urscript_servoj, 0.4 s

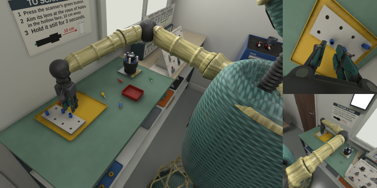R joints 98 14 75 86 99 78 -37, 770 121 85, 0 -1 -100, 95 30 0, 30. Torso joints 618. Camera 214 503 743, 30 -69 -66, -87 -48 10
servoj([1.7181, 0.2377, 1.3118, 1.5058, 1.7310, 1.3655, -0.6404])
rq_move(186)
set_torso([0.618])

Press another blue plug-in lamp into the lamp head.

servoj([1.7031, 0.2329, 1.3010, 1.4979, 1.7200, 1.3506, -0.6424])
